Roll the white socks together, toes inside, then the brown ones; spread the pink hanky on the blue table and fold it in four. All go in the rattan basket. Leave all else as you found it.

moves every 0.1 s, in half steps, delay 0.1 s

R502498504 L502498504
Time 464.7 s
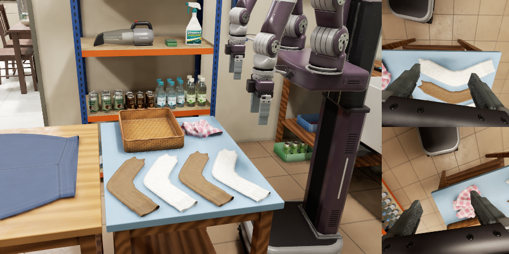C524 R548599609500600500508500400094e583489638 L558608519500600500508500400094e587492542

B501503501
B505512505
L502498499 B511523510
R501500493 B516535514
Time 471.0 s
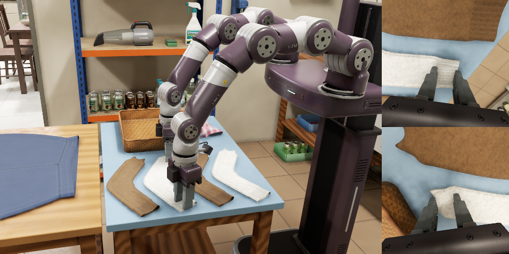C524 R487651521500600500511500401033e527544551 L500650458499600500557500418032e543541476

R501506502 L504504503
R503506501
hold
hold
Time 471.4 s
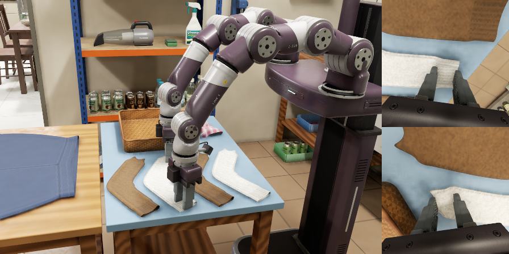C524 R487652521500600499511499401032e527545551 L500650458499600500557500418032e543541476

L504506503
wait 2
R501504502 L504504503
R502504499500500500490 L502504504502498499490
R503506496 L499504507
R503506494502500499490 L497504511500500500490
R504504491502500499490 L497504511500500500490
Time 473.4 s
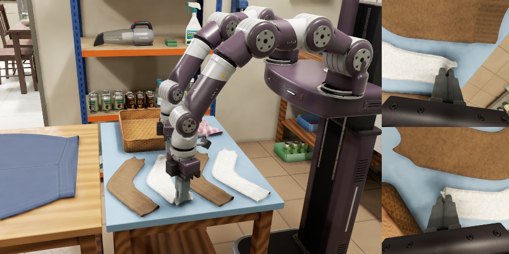C524 R489647518499600500511500401004e529540550 L499646461499600500557501418004e544536477

R578466526502500492500 L580464522502500492500
R597484531503500489500 L601482527503500489500
R605492534504500486500 L611492528504500486500
R608494534504500486500 L612492530504500486500
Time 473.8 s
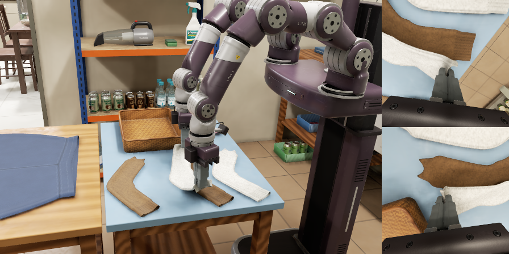C524 R503639523504600501511500401004e534526551 L515638465503600501557499418004e549523478

R608494534504500486500 L612494530504500486500
R605498534502500487500 L609496529502500487500
R591510528503500489500 L596508525503502489500
R573524524502500492500 L578524521502502492500
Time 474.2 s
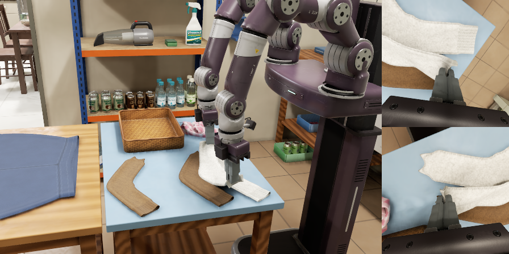C524 R525638530512599503511501401004e541519551 L537637470511599504557496418004e555516479

R555540518 L557540517
R540548515501500497506 L542548511499500498510
R528538514 L531538506500500500506
R518522513500500500513 L522522502500500500509
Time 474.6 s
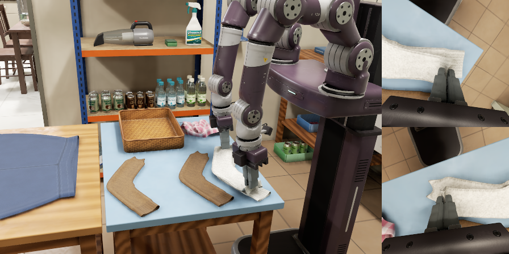C524 R537646533515599504511503401010e543522548 L550645473515599505556495418014e555520477

R511508512 L515506499
R508500514498500501508 L513498495498500501521
R507490521 L514490488
R508482527500500500504 L516482484500500500504
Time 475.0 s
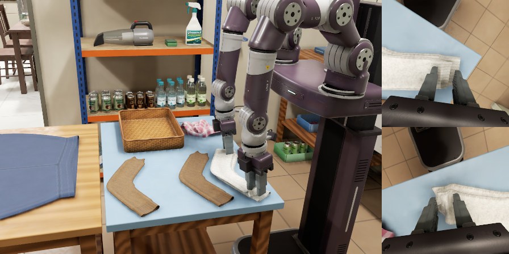C524 R539649536515599504511502401031e543524548 L554647473515599505556495418031e555522475

R505460522 L514460488
R500442516500498500500 L506442499499502498503
R482438521499496503500 L496446530499510498500
R461446533498494505500 L483460560500520496504
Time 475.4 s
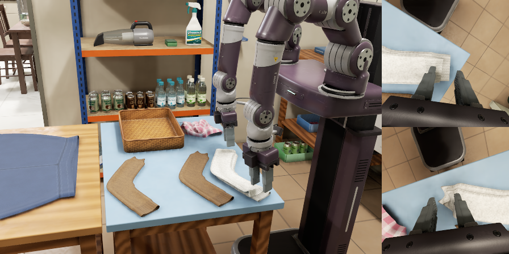C524 R540641540515599504511502401035e545517552 L556640470515599504556495417038e559515474

R441456546497494506500 L474476585501530493500
R430464555498492508503 L468488600501536493503
R427470558499490510500 L467496607502538495500
R426470557500490512503 L468498609502540495504
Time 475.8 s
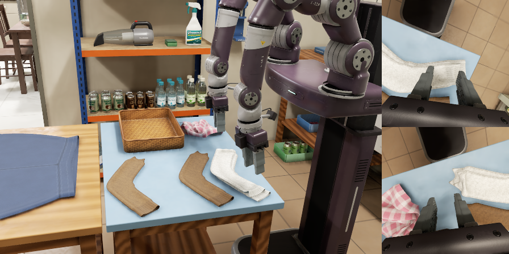C524 R529632548510599502516500401036e542509562 L551635485519598501539493408045e556511489

R428468556500490512500 L471498605503538494500
R428470556499490510500 L471498605503538494504
R433474553498488508500 L472506602503536496500
R440480549499486507500 L477516599502534499505
